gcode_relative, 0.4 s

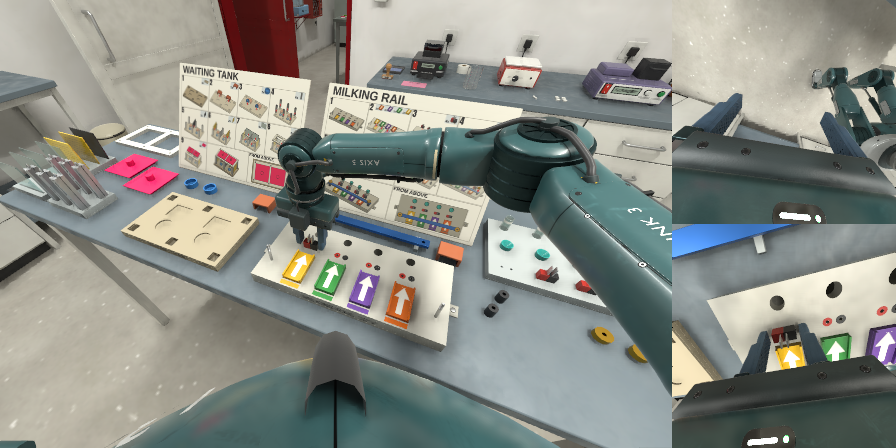R 478 53 52, 0 0 -100, -37 -93 0, 41. L 217 471 206, 0 0 -100, -19 -98 0, 110. Base. Head 0 45. Camera 111 0 474, 70 0 -71, 0 -100 0

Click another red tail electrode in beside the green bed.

T1 G91 G1 X-4.3 Y-23.8 Z59.4 A0.0 B0.0 C0.0 S45.9
